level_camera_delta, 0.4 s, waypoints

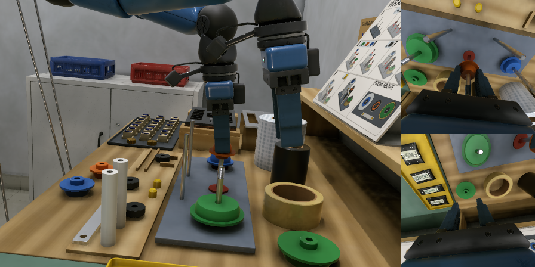R 135 119 524, 21 98 -2, 7 0 100, 40. L 59 191 714, 14 99 -1, 7 0 100, 35. Base. Camera 303, 2 24 97, 100 -8 0

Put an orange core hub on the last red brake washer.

L500516500500500500491 B500500500
